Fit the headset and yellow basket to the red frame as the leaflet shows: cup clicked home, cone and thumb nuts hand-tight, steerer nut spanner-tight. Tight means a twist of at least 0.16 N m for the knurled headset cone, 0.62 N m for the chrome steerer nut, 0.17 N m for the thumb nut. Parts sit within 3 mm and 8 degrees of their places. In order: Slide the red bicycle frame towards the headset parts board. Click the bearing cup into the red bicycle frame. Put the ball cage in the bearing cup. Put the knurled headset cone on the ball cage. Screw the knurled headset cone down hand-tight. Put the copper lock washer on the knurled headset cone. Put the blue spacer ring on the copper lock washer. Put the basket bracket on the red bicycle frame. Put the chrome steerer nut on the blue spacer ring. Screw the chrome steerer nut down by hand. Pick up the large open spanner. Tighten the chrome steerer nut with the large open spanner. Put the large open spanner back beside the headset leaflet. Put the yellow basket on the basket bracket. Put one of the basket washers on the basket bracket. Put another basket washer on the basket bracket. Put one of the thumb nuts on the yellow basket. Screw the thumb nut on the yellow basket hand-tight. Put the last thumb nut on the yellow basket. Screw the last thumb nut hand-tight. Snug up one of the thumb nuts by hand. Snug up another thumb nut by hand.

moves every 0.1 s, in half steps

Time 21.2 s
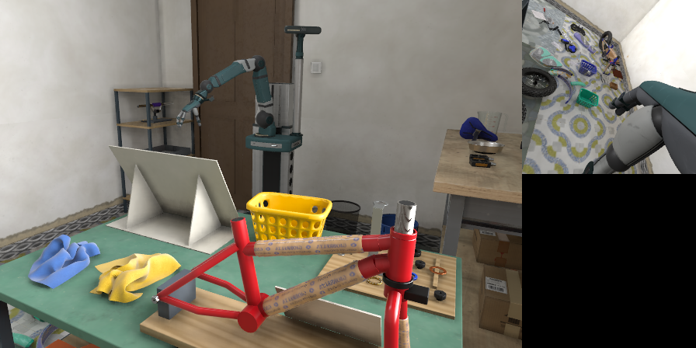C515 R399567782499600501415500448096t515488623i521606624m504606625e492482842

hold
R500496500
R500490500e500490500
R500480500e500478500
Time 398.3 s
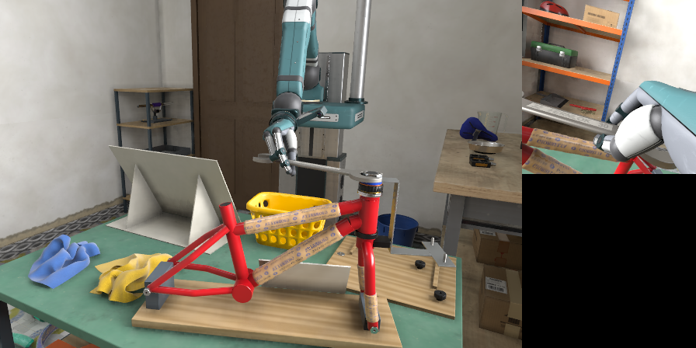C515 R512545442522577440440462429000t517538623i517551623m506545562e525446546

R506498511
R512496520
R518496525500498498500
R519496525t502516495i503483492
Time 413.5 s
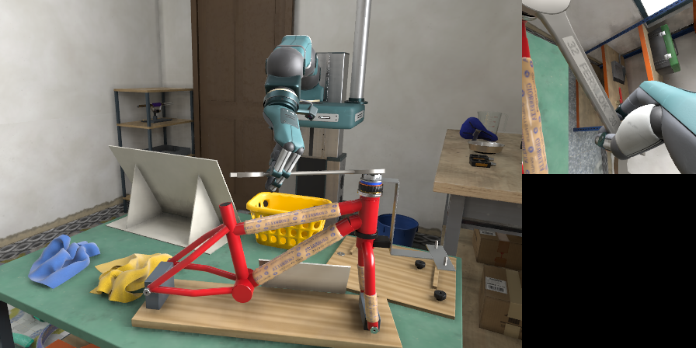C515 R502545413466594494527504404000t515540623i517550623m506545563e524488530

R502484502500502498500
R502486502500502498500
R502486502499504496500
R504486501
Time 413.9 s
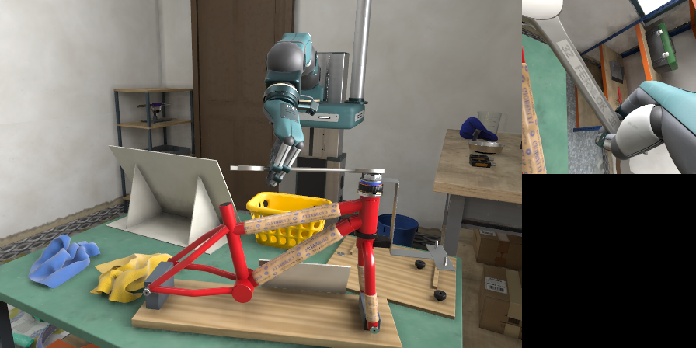C515 R502542413468594495525503403000t515540623i517550623m506546562e524486530

R504484501500502498500
R504486501500502498500
R502490502
R502494502500502498500
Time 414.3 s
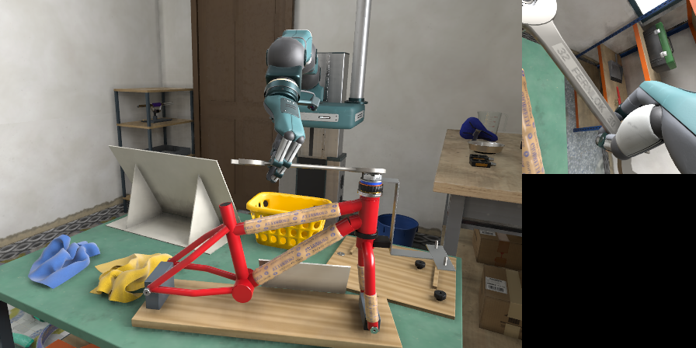C515 R503541413468595495524502403000t515540623i517550623m506546562e524485531

hold
Rt502525489
hold
R502494502502502498500
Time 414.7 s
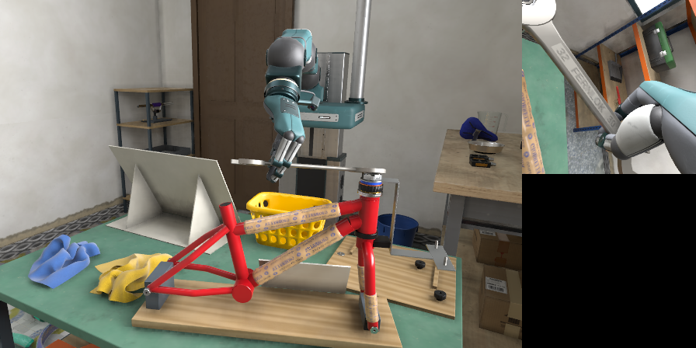C515 R503541413469595495523502403000t515540623i517550623m506546562e524484531

R502492502
R502492500499504496500
R504492499499504496500
R504492501499504496500
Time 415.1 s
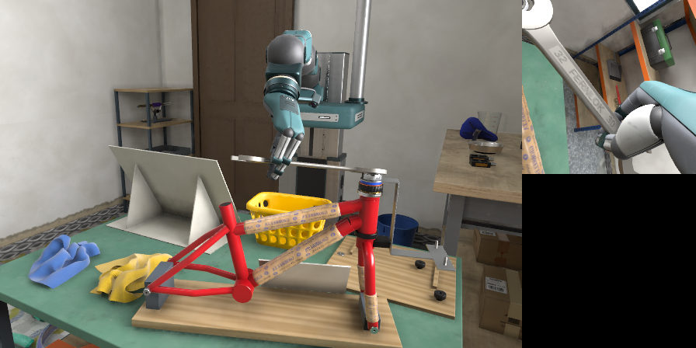C515 R503539413470595495521502402000t515540623i517550623m506546562e524486530

R504492501499504496500
R504490501499504496500
R504490501499504496500t503526488
R504492499499504496500
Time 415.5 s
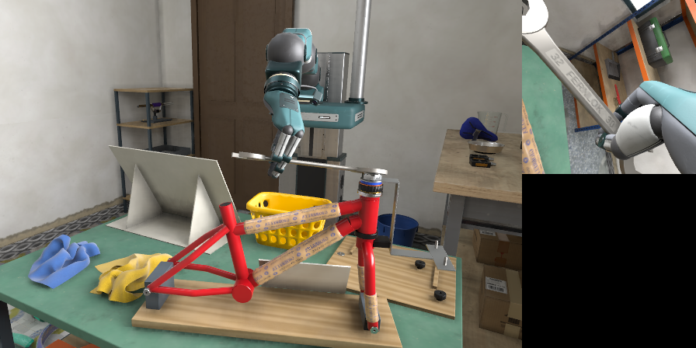C515 R503538413472596495519501402000t515540623i517550623m506546562e524485531

R502492500499504496500
R502494502
hold
hold
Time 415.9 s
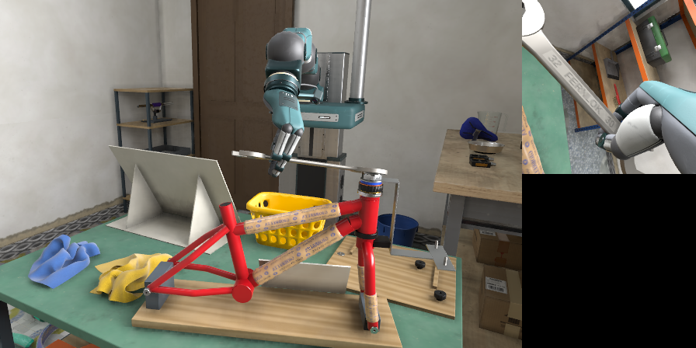C515 R503538413473596495518500402000t515540623i517550623m506546562e524485531

hold
R502502500i503482492
R502506500
R500510500500500500500
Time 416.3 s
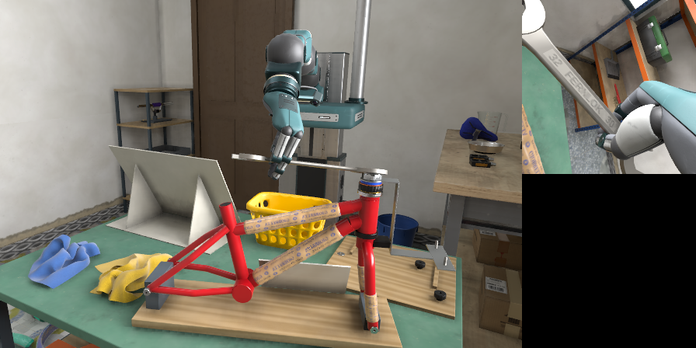C515 R503539413473596495518500402000t515540623i518550624m506546562e524486530

R500510500
R500510502500498500500
R500508502
R500508500498498500500
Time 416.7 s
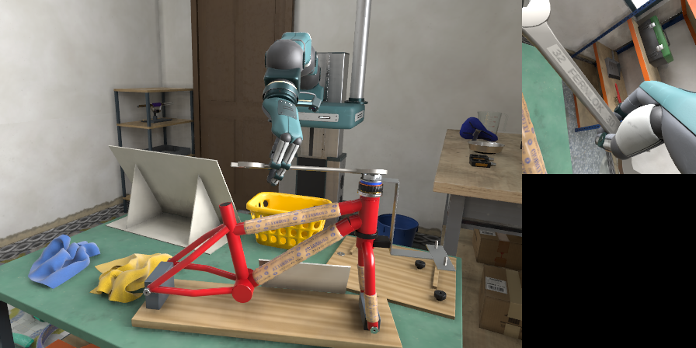C515 R502542413472596495518500402000t515540623i518550624m506545562e524487530

R500508500
R500504500500498500500t503525488i502481490
R502500502
hold
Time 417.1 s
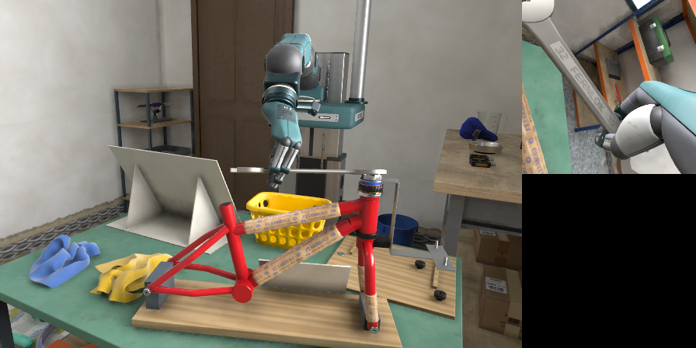C515 R502543413471596495519500402000t516540623i518550624m506545562e524487530

hold
R504484501t503523489i502484492
R504474501500500498500t502520491i501487494
R506466501t502518492i501489495
